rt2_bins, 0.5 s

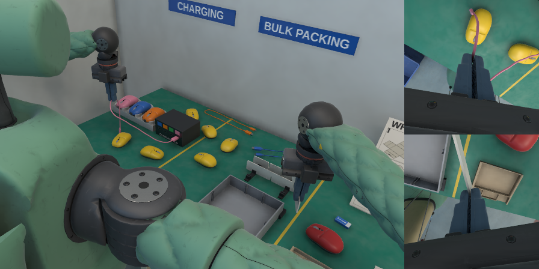R 381 -488 200, 0 0 -100, 21 -98 0, 1. L 632 209 197, 0 0 -100, 8 -100 0, 3. Base. Camera -251 -452 750, 79 27 -55, 35 -93 4

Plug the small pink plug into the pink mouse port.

0 128 128 128 128 128 128 255 134 133 132 128 126 151 247 128 128 128
